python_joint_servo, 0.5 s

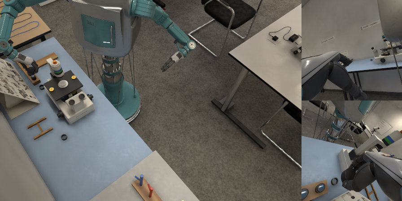R joints 32 68 -47 87 109 -73 -95, 356 -372 173, 1 0 -100, -14 99 0, 38, tips 16 19 124, 21 72 125, 3 73 125. L joints -46 4 59 82 123 -94 -88, 45 399 150, 46 -58 -67, -83 -1 -55, 96, tips 15 12 123, 21 -106 124, 4 -106 125. Torso joints 422. Base. Camera 1173 556 1471, -54 -11 -84, -28 96 6
right.servo_j([0.564, 1.179, -0.826, 1.523, 1.901, -1.281, -1.662])
right.gripper.move(0.038)
right.move_thumb(0.016, 0.019, 0.124)
right.move_index(0.021, 0.072, 0.125)
right.move_middle(0.003, 0.073, 0.125)
left.servo_j([-0.806, 0.070, 1.032, 1.427, 2.153, -1.638, -1.531])
left.gripper.move(0.096)
left.move_thumb(0.015, 0.012, 0.123)
left.move_index(0.021, -0.106, 0.124)
left.move_middle(0.004, -0.106, 0.125)
torso.move(0.422)
base.move(0.000, 0.000, 0.000)

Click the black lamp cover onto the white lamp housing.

right.servo_j([0.773, 1.203, -0.733, 1.642, 1.926, -1.456, -1.355])
right.gripper.move(0.023)
right.move_thumb(0.018, 0.051, 0.114)
right.move_index(0.020, 0.051, 0.118)
right.move_middle(0.004, 0.060, 0.121)
